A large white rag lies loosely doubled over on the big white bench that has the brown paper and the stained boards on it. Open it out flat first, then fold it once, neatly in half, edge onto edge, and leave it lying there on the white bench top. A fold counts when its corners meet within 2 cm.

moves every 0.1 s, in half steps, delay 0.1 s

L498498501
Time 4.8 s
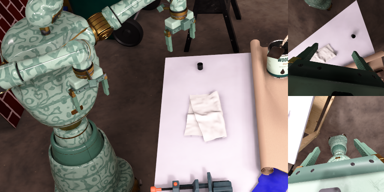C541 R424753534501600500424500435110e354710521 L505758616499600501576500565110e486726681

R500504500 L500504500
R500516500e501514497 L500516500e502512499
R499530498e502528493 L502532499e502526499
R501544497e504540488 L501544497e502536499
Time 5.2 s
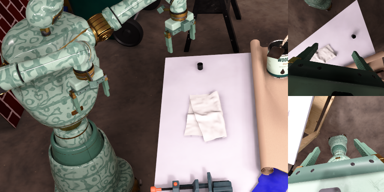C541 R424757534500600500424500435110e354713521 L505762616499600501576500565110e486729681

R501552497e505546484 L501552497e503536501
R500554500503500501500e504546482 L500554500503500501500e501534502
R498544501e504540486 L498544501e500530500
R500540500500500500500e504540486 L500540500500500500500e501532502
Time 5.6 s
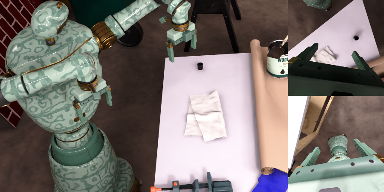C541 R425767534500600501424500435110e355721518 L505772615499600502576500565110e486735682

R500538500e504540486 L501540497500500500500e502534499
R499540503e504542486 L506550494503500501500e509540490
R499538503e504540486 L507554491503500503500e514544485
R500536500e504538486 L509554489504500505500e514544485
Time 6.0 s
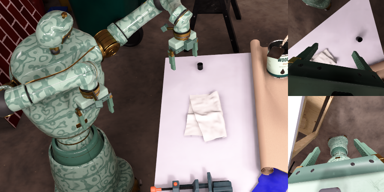C541 R425777534500600500424500435110e356732514 L507784614498600503576500565110e488745680

R498534501e504538486 L509552489503500503500e513542483
R496536501e504540486 L509556489505500502500e514546480
R497532503e504540486 L507552491505500502500e515546482
R497522503e503532490 L506538494503500503500e510538486
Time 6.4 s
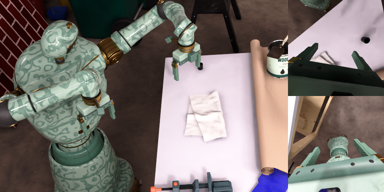C541 R425784534500600500424500435110e357740511 L509796611495600506576499565110e491755676

R498506505 L501516497
hold
R497498503497500499500
hold
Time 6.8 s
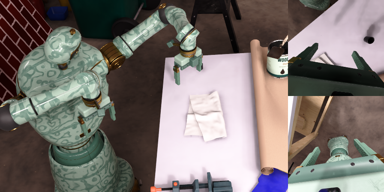C541 R424785535501600499424500435110e357741511 L509797611495600506576500565110e492757675

R499502498500500500500 L502502499
L501500497500500500497
L501498489500502500500
L502498474497506499490e512506479
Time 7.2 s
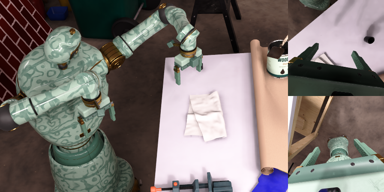C541 R424785534501600499424500435110e357741511 L509797610495600507576500565107e492756674

L505498447495512498500e518506460
L511496427494516496489e522504440
L512492411492518494500e518498430
L513492402492520494489e513492421
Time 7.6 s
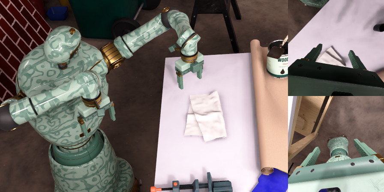C541 R424785534501600499424500435110e357741511 L511797595498600503583500556086e496757662

L513492398492522494500
L513494396489522493491
L513496398489522493500
L513498398489522493492
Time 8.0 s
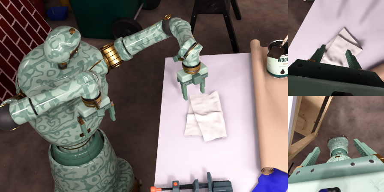C541 R424785534501600499424500435110e357741511 L514795574501600498591500542066e497755644

L513502398489522493500
L513504398491522493491
L513506398491520493500
L512506399489520493494
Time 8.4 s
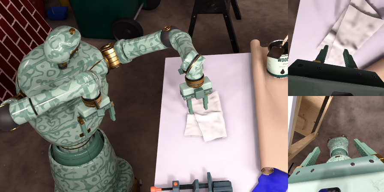C541 R424785534501600499424500435110e357741511 L517796552504600491596499527049e494758624

L511506403489520493500
L512506411491520493497
L508504432493514492500
L506502456494508494500
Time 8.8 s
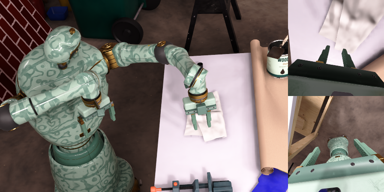C541 R424785534501600499424500435110e357741511 L519798535505599486599497515040e488761609

L504498480497504497500
hold
hold
hold
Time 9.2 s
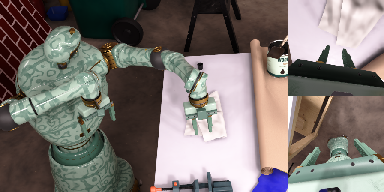C541 R424785534501600499424500435110e357741511 L519798531506599484599496513040e484763602

hold
hold
L501496502
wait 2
L498498501
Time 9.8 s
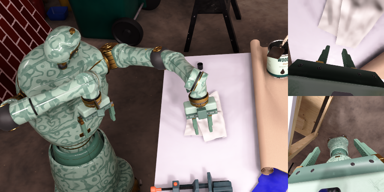C541 R424785534501600500424500435110e357741511 L520798531507598484599495513040e484763602

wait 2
L503514501
L504530501
L506544500
L504546501
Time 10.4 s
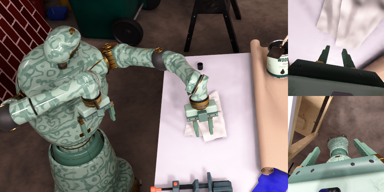C541 R424785534501600500424500435110e357741510 L521804531507598484599495513040e486765603

L503538501
L501524502
L498510501
L498506501
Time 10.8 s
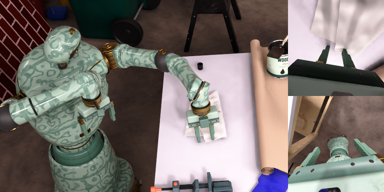C541 R424785534501600499424500435110e357741511 L521809531507598484599495513040e488768605

hold
hold
L504504501500500500490
L509504501500500500480
L510504503
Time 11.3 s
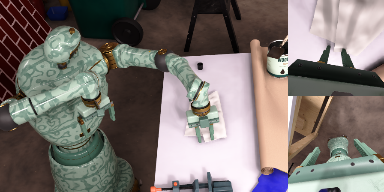C541 R424785534501600500424500435110e357741510 L522809531508598484599494513022e488768605

L510504503501500502490
L511504502
L511504501500500500495
L511504502500500500495
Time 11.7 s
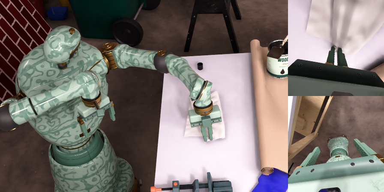C541 R424785534501600499424500435110e357741511 L524809531507598484599495513004e487769603

L511504502
hold
hold
L503504501500500500490
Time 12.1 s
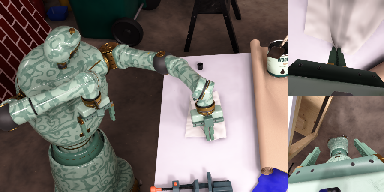C541 R424785534501600499424500435110e357741511 L525809531507598484599495513004e486769602

hold
L503502501
L505490502499502496500
L513472502496506489500
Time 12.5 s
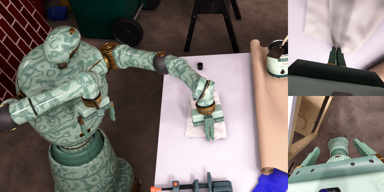C541 R424785534501600500424500435110e357741510 L526808531508598483599494512004e486769602

L534450501493510479500
L555438500490512472500
L578450499489514468500
L592474498490514465500
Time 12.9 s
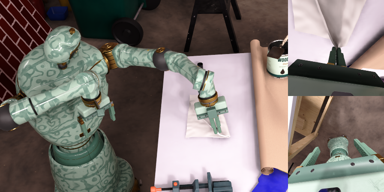C541 R424785534501600499424500435110e357741511 L534798531521595477598480506004e486765604

L588506497490514463500e518508521
L573528498488514464500
L547534501491512474500
L522530501494508483500
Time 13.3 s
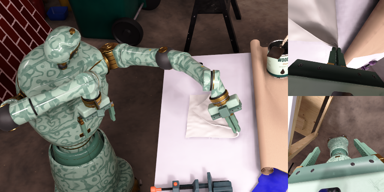C541 R424785534501600499424500435110e357741510 L552802531541585466590456498004e491768609

R498500501 L506518500497504491500
hold
hold
hold
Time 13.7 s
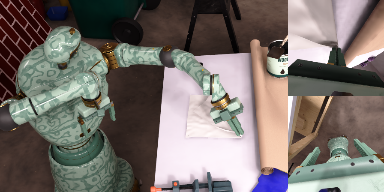C541 R424785534501600499424500435110e357741510 L553804531544583464588452497004e493769612

L498498501
L500500500
L506504500
L513512500
L513514500
L508512499500500500510
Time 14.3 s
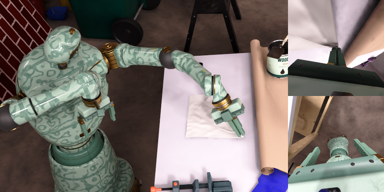C541 R424785534501600499424500435110e357742510 L555806531543583465588452497004e492771610

L506504500500500500507
L506498500499500498518
L508500499
L509498501
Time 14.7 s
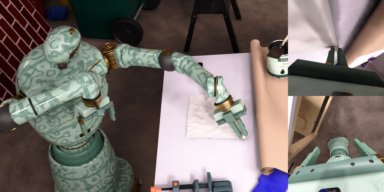C541 R424785535501600499424500435110e357741511 L556807531544583464588452497012e491771609

L504494501
L503484501
L491468510
L477456520501500502500
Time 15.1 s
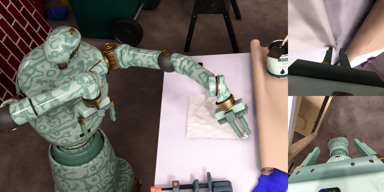C541 R424785534501600500424500435110e357742510 L557804531544583464588452497022e491770609

L463458534504494507503
L449472543507488514505e511466545
L441486550509484520500e510468547
L437496556510480524504
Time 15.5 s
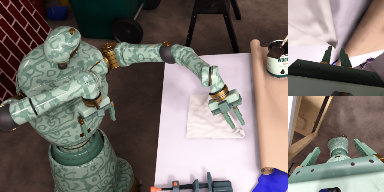C541 R424785534501600500424500435110e357742510 L549797538540586469591458501027e494763619

L435504556514478527500
L434502554514478527500
L432502555514478527500
L433502557514480527506
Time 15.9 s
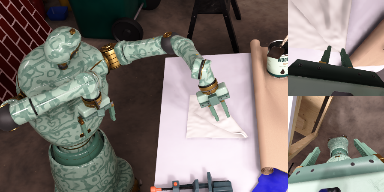C541 R424785534501600500424500435110e357742510 L537798548530594481595472511031e495760625

L435502556514480527500
L436502554515478525500
L437500551513480525500e496476525
L442500547512482523503
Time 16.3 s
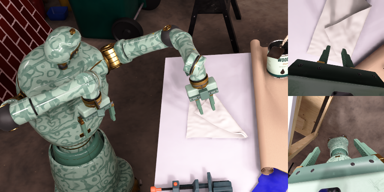C541 R424785534501600500424500435110e357742510 L524798559515599493596488524037e495757632

L455500537510486518500
L472500522506490513500
L485500512
hold
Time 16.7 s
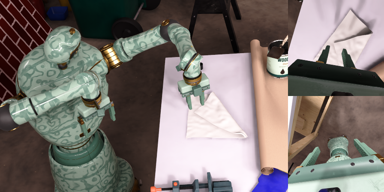C541 R424785534501600500424500435110e357742510 L514798567503600500594498534040e495753636

hold
hold
hold
hold
L501514497500500500497
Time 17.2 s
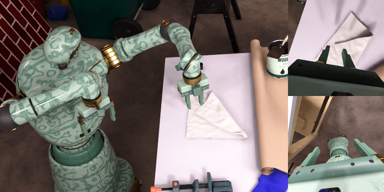C541 R424785534501600499424500435110e357742510 L514799567501600501594499534040e495753637

L502528495500500500495
L502538495
L503538497
L502532499
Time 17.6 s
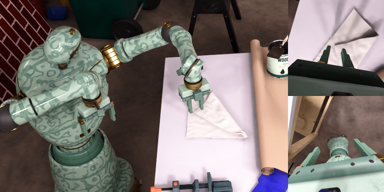C541 R424785534501600499424500435110e357742510 L514806566501600501594499534035e496757636

L500520500500500500492
L503510501
L505502502500500500491
L508502506
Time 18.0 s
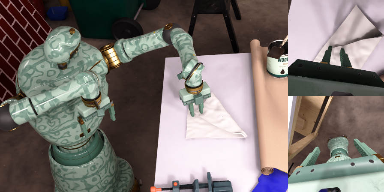C541 R424785535501600499424500435110e357742510 L515808566501600501594498534018e497758636

L508502506500500500492
L510502505
L508502506500500500495
L508502506500500500495
